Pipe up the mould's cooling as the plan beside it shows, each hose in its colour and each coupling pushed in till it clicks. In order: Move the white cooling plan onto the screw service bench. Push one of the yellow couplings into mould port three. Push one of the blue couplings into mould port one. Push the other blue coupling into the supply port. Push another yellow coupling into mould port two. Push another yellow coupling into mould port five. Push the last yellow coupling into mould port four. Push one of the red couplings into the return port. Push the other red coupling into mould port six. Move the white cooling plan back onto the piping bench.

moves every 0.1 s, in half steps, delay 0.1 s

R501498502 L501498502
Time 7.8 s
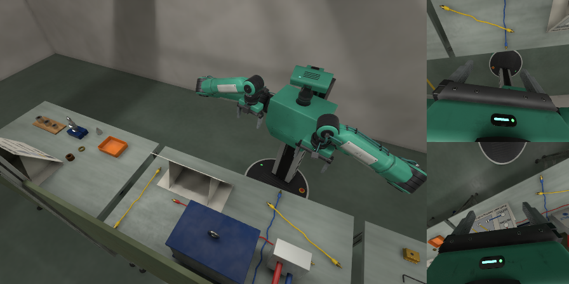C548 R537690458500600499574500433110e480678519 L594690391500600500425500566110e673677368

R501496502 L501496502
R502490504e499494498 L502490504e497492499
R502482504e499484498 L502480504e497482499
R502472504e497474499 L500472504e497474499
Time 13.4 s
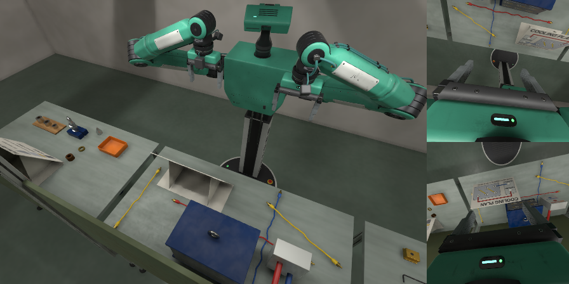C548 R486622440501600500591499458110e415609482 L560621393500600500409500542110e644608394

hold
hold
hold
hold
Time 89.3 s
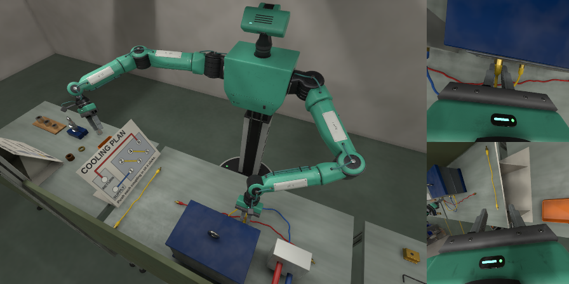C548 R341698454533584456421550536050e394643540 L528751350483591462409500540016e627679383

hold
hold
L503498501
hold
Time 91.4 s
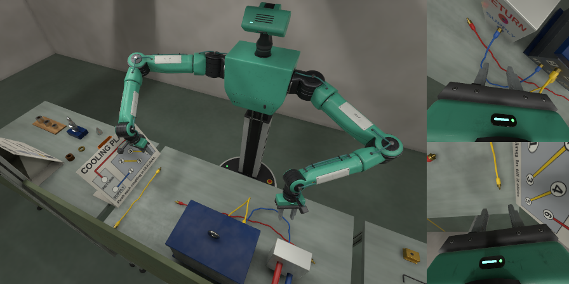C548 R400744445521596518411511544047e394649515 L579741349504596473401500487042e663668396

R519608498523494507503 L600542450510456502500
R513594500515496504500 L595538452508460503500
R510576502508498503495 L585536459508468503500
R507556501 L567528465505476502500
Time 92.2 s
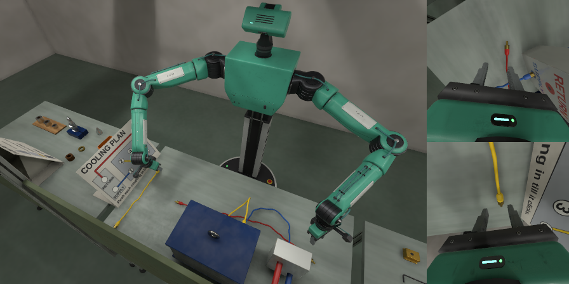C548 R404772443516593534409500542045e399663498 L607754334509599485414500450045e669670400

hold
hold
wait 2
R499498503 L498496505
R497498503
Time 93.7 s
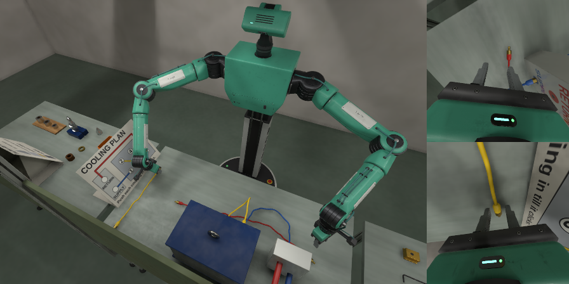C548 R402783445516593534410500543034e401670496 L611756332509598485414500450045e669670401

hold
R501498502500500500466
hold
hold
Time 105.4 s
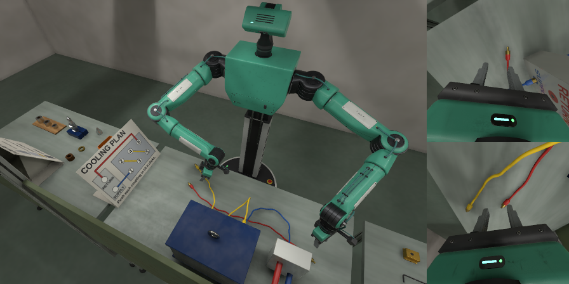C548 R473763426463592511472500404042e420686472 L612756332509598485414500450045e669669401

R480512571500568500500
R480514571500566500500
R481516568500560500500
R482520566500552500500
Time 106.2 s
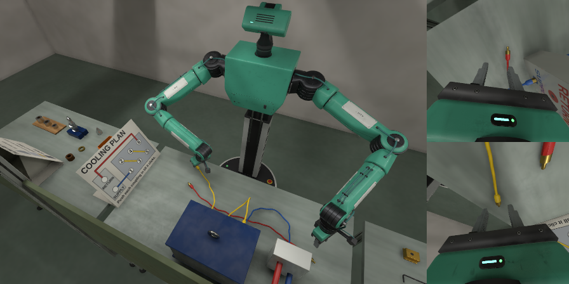C548 R466771451478593531418500443046e411693494 L612756332509598485414500450045e669669401

hold
hold
hold
hold
R497522503
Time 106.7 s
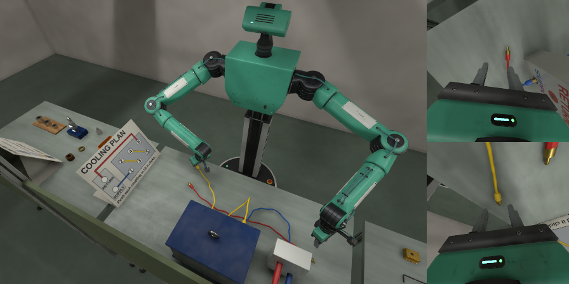C548 R466771451478593531418500443046e410693494 L612756332509598485414500450045e669669401

R495542502500500500494
R495548502
R497542503500502500495
R498532505
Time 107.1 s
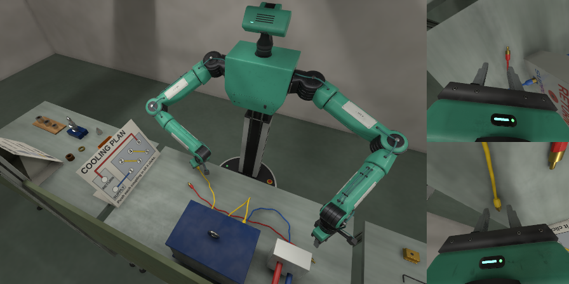C548 R465779451479593531418500443034e412697495 L612756332509598485414500450045e669669401

R498520505
R497512503
R499504503
hold
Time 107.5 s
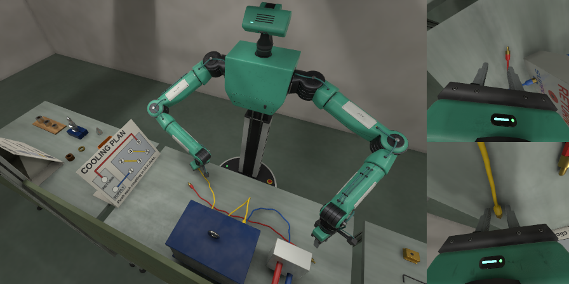C548 R464783452479593531417500444035e413698495 L612756332509598485414500450045e669669401

R499498503499500498466
R499498503
R499498503500500500500
hold
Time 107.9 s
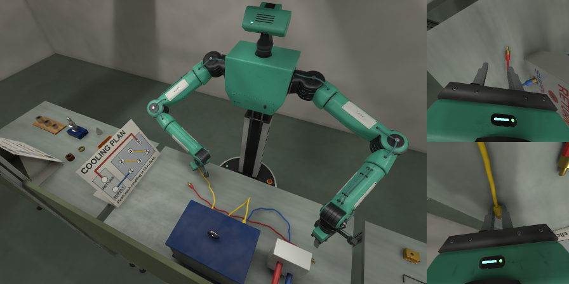C548 R464783452479593531417500444016e413698495 L612756332509598485414500450045e669669401

hold
hold
R508466488500498500500
R518434472500494500500
R530418451500476500500
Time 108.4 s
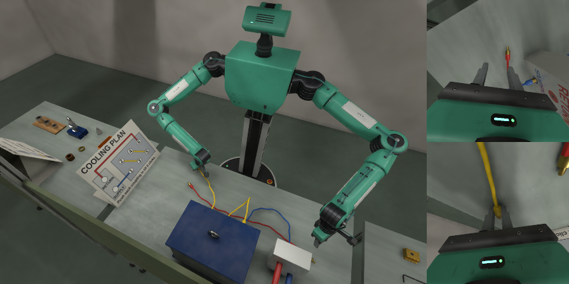C548 R465779450479593531418500443016e413696492 L611756332509598485414500450045e669669401

R539420436500454500500
R544434427500440500500
R545452429499434498500
R546464428499430498500
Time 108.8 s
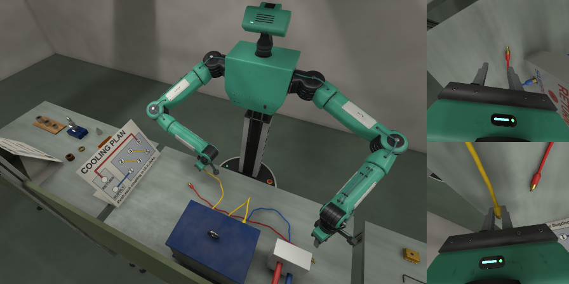C548 R474764436469593522443501418016e419690476 L612756332509598485414500450045e669669401

R548472427497432499500
R549478425497432499500
R549480425499432498500
R548480423499430498500
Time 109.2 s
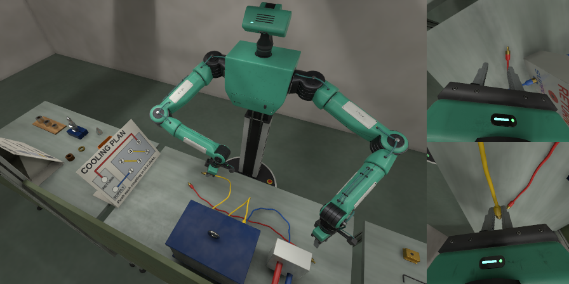C548 R484758419462593504491500400016e428684462 L612756332509598485414500450045e669669401

R549480425497430499500
R549480425497430499500
R549478425499432498500
R549478425499432498500
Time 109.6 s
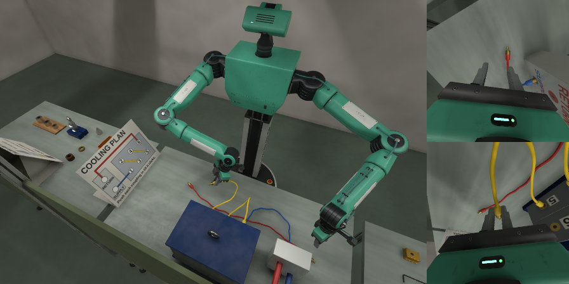C548 R495754402465593484542500409016e435676452 L612756332509598485414500450045e669669401

R551480424499430498500
R550480422499430498500
R547482419499436498500
R539488416499452498500
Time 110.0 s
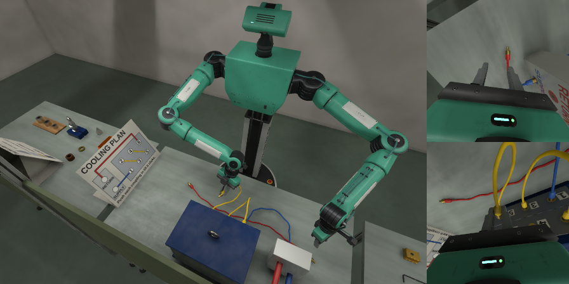C548 R506750385477593470581501441016e442670446 L612756332509598485414500450045e669669401

R528494417497470499500
R511502429497484499500
R498508448
R495506474
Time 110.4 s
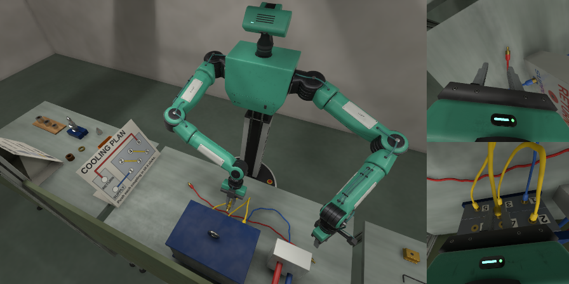C548 R510750368484593466591501458016e449670442 L612756332509598485414500450045e669669401

hold
hold
R497498503
hold
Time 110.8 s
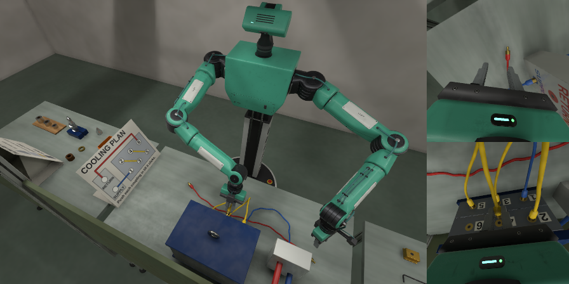C548 R510750366484593466591500458016e450670442 L612756332509598485414500450045e669669401

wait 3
R499498503
hold
hold
R490496493
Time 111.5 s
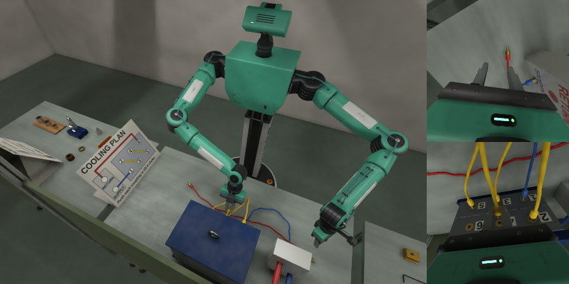C548 R510750366484593466591500458016e450670442 L612756332509598485414500450045e669669401

R485494487500502500500
R487494486
R493498490
R494498492
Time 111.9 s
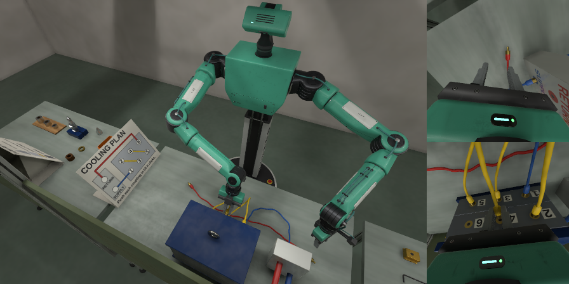C548 R507750363484593466591500458016e450670441 L612756332509598485414500450045e669669401

R495498494
R494498492
R492498488
hold
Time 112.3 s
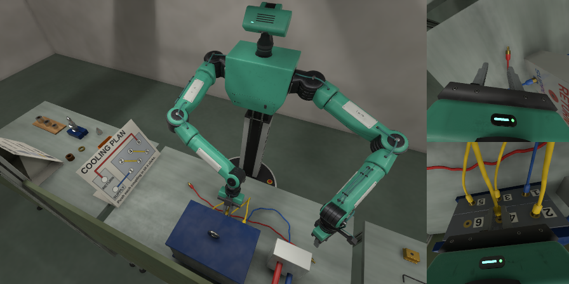C548 R507750362484593467591500458016e451670441 L612756332509598484414500450045e669669401

R492498488
hold
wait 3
R493498490
R495500494
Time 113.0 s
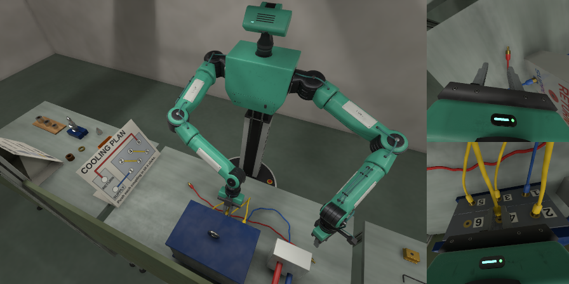C548 R507750362484593468590501457016e451670441 L612756332509598484414500450045e669669401

hold
R498496495
R496496495
hold
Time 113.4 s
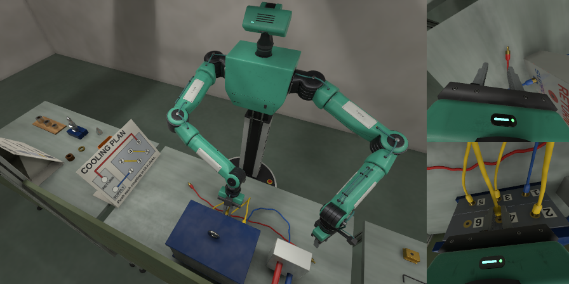C548 R507750362484593467590501457016e451670441 L612756332509598485414500450045e669669401

R495496498
R495494498
R493496499
hold
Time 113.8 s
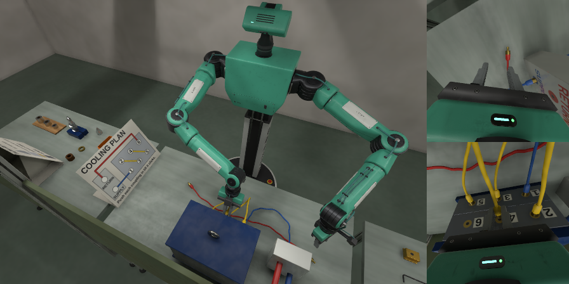C548 R507750362484593467591500458016e450670441 L612756332509598485414500450045e669669401

R495498498
hold
R494500496
R497500497
R498500496
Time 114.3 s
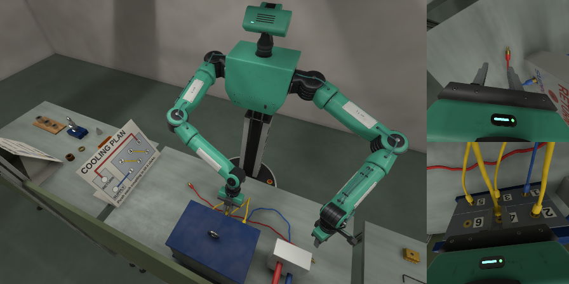C548 R507750362484593467591500458016e450670441 L612756332509598484414500450045e669669401

hold
R498498495
R499498494
R500496496
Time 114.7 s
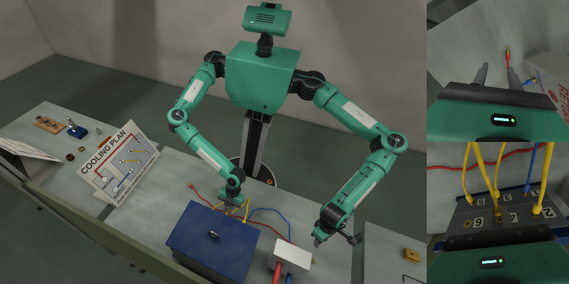C548 R507750362484593467590501457016e451670441 L612756332509598484414500450045e669669401

R500494496
hold
R497492497
R495492498
